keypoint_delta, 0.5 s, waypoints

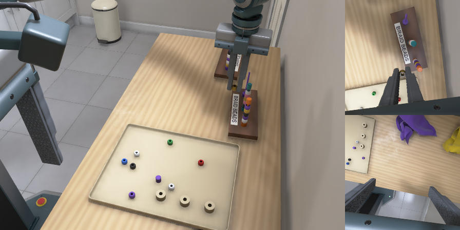R -161 286 171, 0 100 0, -18 0 -98, 128. L 172 501 667, 0 100 0, 95 0 -31, 15. Base. Camera 655, 0 68 74, 100 0 0

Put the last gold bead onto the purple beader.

R500500500501500501501500501 L569495623487499506515499497 B500500500
